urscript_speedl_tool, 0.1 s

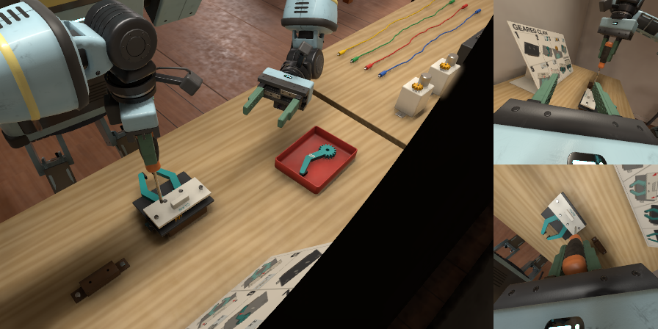R -156 457 451, 0 100 0, 29 0 -96, 29. L 45 489 587, -48 0 -88, -88 0 48, 66. Base. Camera 688, 1 74 68, 100 -2 0

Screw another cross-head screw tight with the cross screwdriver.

speedl(in_tool([0.059, -0.014, -0.003, 0.01, 0.01, -1.59]), a=5) # right
rq_move(255) # right
speedl(in_tool([0.000, 0.000, 0.000, 0.00, 0.00, 0.00]), a=5) # left
rq_move(102) # left
set_base([0.000, 0.000, 0.00])
